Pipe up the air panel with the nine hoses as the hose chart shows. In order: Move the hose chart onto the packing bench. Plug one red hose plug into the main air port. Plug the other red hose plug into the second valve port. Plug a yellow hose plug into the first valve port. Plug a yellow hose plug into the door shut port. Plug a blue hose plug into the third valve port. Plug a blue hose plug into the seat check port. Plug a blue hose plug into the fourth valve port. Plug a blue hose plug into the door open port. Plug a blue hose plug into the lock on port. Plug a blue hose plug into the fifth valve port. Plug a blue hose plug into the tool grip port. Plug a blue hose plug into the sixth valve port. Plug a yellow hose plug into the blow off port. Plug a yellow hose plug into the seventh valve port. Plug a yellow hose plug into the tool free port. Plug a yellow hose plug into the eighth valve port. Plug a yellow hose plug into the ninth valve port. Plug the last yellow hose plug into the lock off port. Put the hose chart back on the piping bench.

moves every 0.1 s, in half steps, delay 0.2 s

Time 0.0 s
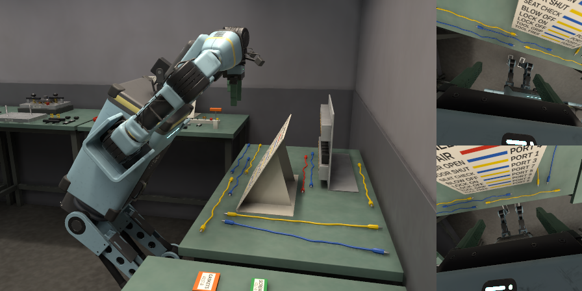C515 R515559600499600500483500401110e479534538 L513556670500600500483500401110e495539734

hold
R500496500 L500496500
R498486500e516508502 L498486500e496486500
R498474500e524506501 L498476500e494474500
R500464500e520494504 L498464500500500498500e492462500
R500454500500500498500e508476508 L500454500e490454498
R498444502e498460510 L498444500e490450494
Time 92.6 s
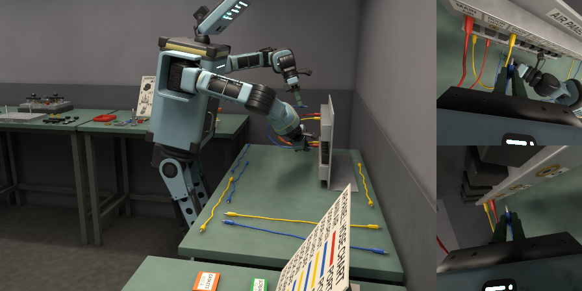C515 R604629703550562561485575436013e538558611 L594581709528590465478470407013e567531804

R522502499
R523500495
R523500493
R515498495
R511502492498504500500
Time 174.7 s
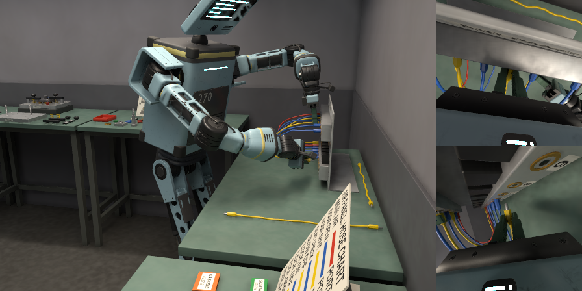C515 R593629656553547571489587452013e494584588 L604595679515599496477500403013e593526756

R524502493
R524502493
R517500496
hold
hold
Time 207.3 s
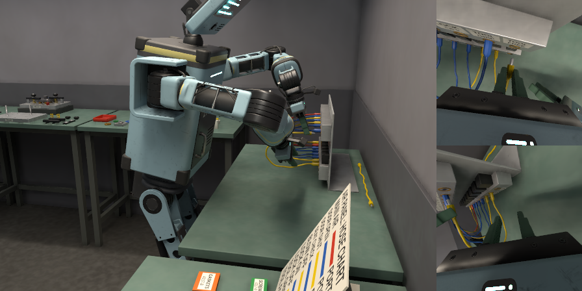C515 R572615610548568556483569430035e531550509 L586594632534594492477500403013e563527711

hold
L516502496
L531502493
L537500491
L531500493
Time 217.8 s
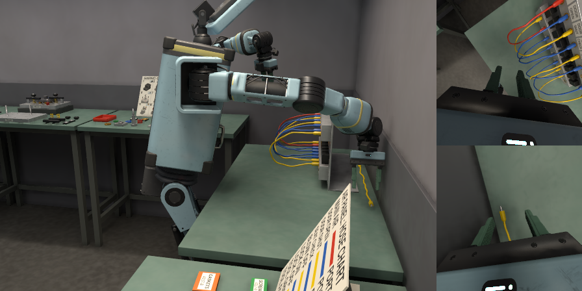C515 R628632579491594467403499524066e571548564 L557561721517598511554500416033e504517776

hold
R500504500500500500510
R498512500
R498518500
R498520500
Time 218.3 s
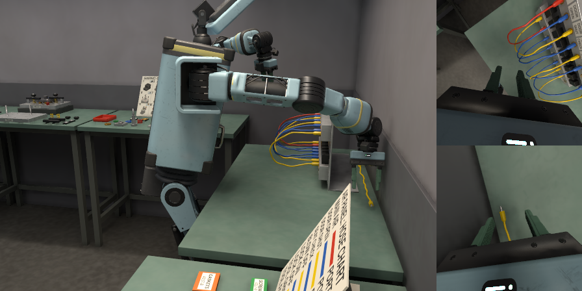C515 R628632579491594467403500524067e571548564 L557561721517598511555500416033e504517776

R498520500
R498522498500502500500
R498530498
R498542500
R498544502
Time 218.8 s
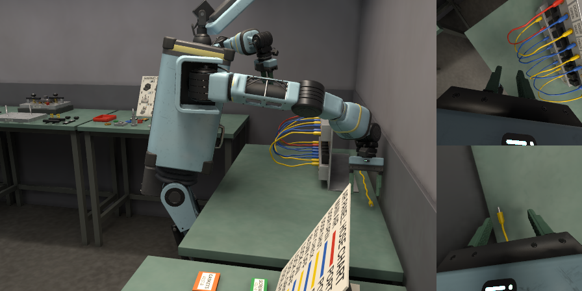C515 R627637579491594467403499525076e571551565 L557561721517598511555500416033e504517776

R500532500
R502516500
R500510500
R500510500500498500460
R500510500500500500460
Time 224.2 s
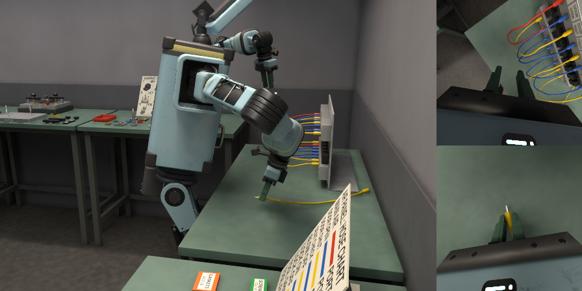C515 R537638574467594509526499597013e530549505 L557561721517598511554500416033e503517776

B497482478
B496476471
B494472465
B493469461
B493466458
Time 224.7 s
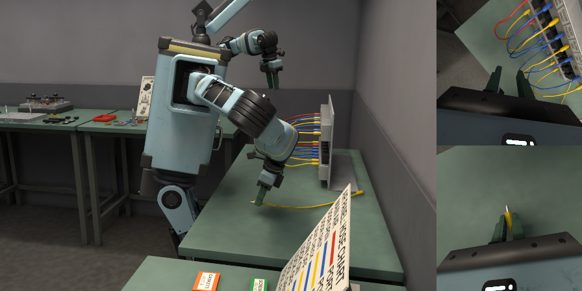C515 R532638561468594512533500594013e522549495 L563561706518598509548500412033e512517767

B493465456
B493465456
B494467457
B494469460
B494473465
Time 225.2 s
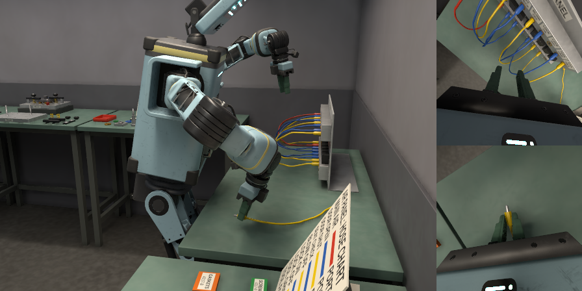C515 R516638534470594517548499588013e496549472 L570561672519598507533500406033e529517742

B495477472
B497483478
B498489485
B499495493
hold
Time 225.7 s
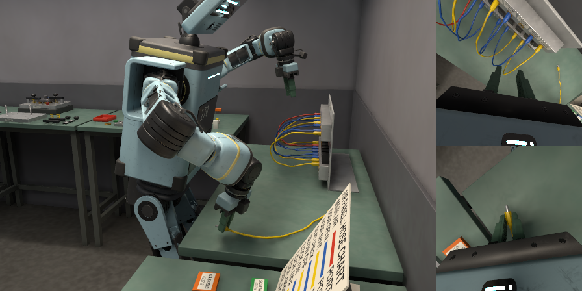C515 R503639517473594520558499582013e474549456 L572560648520598505523500403033e540517721

hold
hold
hold
hold
hold
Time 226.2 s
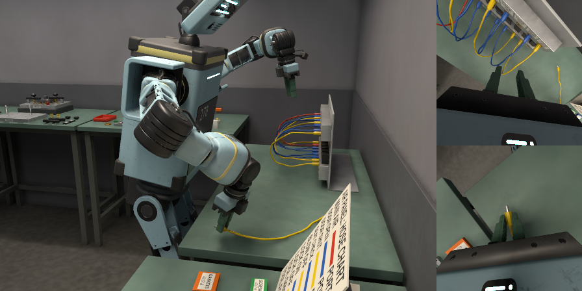C515 R502638517472594520558500581013e472549455 L572561648519598504522500402033e541517719

hold
R500512500
R500526500
R500532500
R500530500
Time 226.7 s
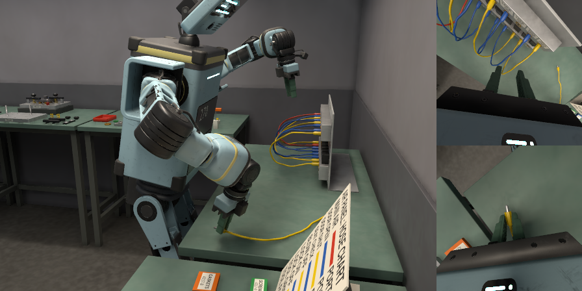C515 R502640517472594520558499581013e472550455 L572561648519598504522500402033e541517719

R498518500
R500506500
hold
hold
L507522470
L514546435500498500500
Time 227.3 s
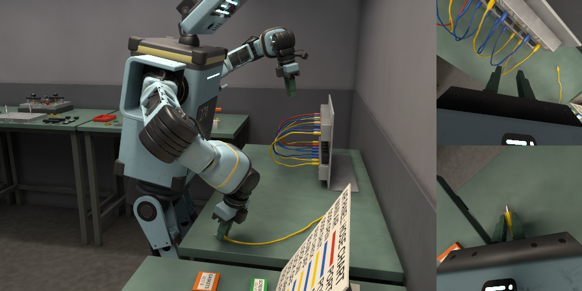C515 R502645517472594520558499581013e475552456 L572561648519598504522500402033e541517719

L520566409499490504500
L522574399497480507500e571500404
L521576395497472507500e567506397
L519576393495468507500e562518392
L521576393495472507500e552528394
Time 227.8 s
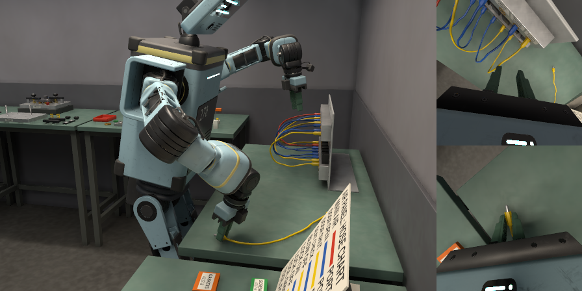C515 R502645517472594520558500581013e475552456 L576573630516599505529500404033e554517703

L521580395495476507500e546538393
L523576392495478505500e535540394
L523578392495480505500
L523574392495482503500
L523574392495482503500
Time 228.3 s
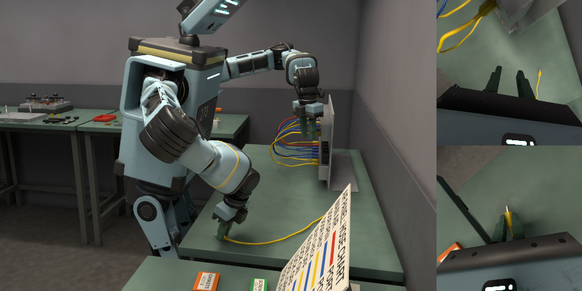C515 R502645517472594520558500581013e475552456 L582594602507600506552501415033e567524673

L523574392497482503500
L523574392497484503500
L522572399494482501500
L520570407494482501500
R500500500 L514572435494486501500
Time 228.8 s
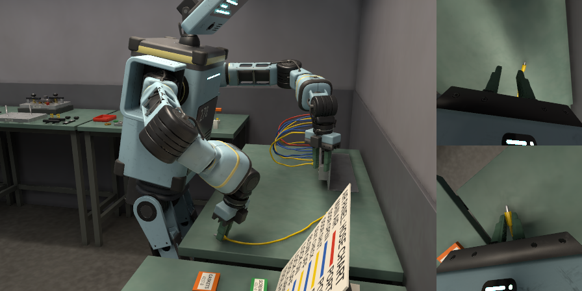C515 R502645517472594520558500581013e475552456 L587612576502600504564501424033e568540643

L507574468496490501500
L506552488
L503522497
hold
hold
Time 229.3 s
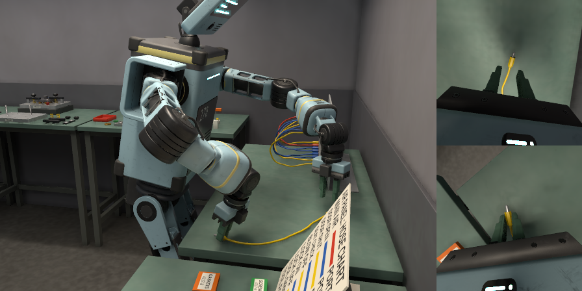C515 R502645517472594520558499581013e475552456 L590632558499600500574501432033e561555625

hold
hold
hold
L503500503
hold
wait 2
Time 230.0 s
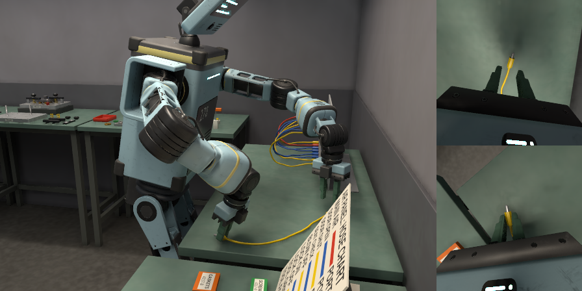C515 R502645517472594520558499581013e475552456 L591633558500600500574500432033e561555625

L502526498
L503550497500502500500
L502560500
L502552502
L500540500
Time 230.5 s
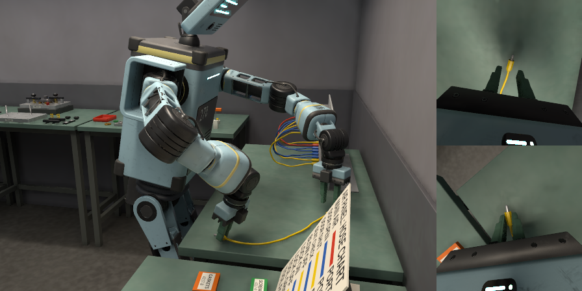C515 R502645517472594520558499581013e475552456 L591638558500600500573500432033e559559623

L500526500500500500500
hold
L498508500500500500468
hold
hold
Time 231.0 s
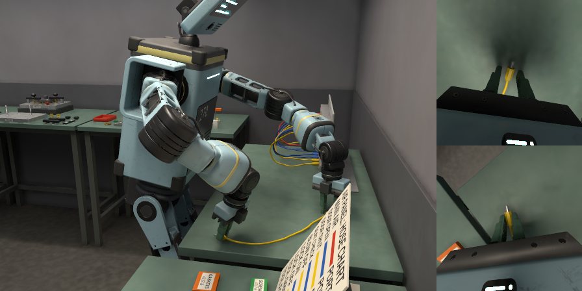C515 R502645517473594520558499581013e475552456 L592646558500600500573500432033e556564620

hold
hold
hold
R509472502500492500500 L493480497502502502500
R513446505500482500500 L489452496502506502500
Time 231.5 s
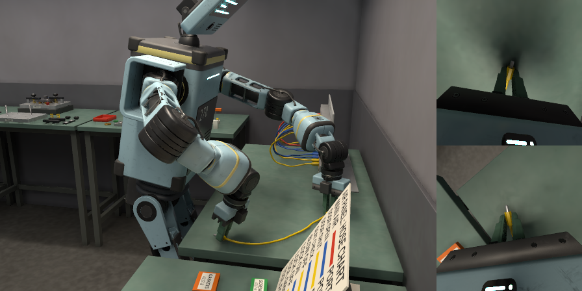C515 R502645517472594520558499581013e475552456 L592646558500600499573499432013e556564620

R519448510500458500500 L493430495500514500500
R518470516500434500500e570488519 L495432503500520500500
R529482528500422500500 L497420507500522500500
R539484536500420500500 L502400510500522500500
R545486545498422500500 L503386514500522502500
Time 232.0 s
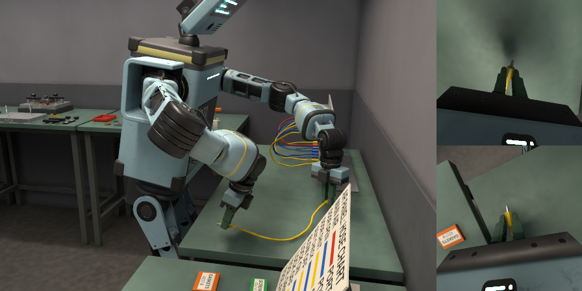C515 R505636519468594512531499595013e482549457 L590634557500600500566500425013e560556624

R550488550498422500500 L502378520500524502500
R556488555493422497500e612492579 L500386535500524502500e517426549
R560488556488424494500e609488592 L498402554500522502500
R563488560485424489500e598486597 L494422575500522502500
R563488562487424487500e582486598 L492438592500522502500
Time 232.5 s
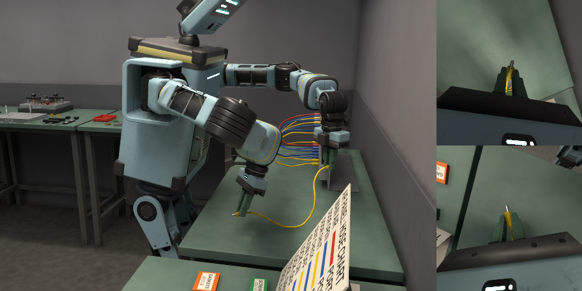C515 R518632531469594485459501591013e511549473 L590604563501600500548500413013e566538635

R564488564488426484500e567484596 L488456609500522502500
R564486565490428484500e555482590 L485472624500522502500
R563486568494432481500e543480582 L484488631500520502500
R561486568496436480500 L485498633500518502500
R560486573497434478500 L483500633502520502500
